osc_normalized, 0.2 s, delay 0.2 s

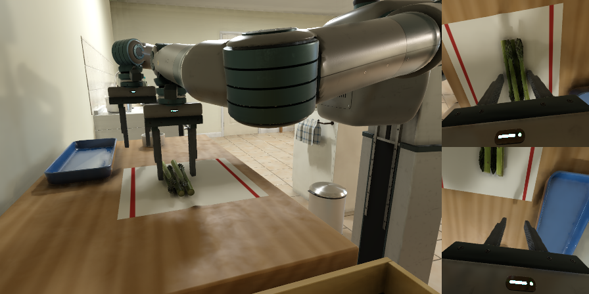R 712 -56 60, 0 1 -100, 98 20 0, 50. L 585 132 23, 0 1 -100, 98 20 0, 67. Base. Camera 539 742 235, -10 -96 -24, -99 11 -2

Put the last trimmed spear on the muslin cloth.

[0.000, 0.000, 0.000, 0.000, 0.000, 0.000, 0.22, 0.000, 0.000, 0.000, 0.000, 0.000, 0.000, -0.04, 0.000, 0.000, 0.000]
